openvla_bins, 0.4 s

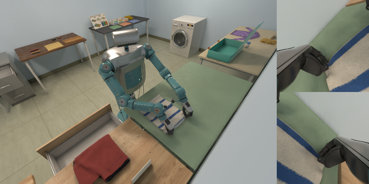R 236 308 1027, 7 74 67, 64 48 -60, 1, tips 16 41 122, 21 58 124, 4 56 125. L 410 201 1128, 7 75 66, -65 -47 60, 0, tips 17 -40 122, 24 -54 125, 4 -52 123. Base. Camera 1745, -7 -74 -67

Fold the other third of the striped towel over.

128 128 128 128 128 128 0 128 129 128 128 127 128 128 128 128 128 128 128 128 128 128 0 128 126 128 128 129 128 129 129 128 128 128 128
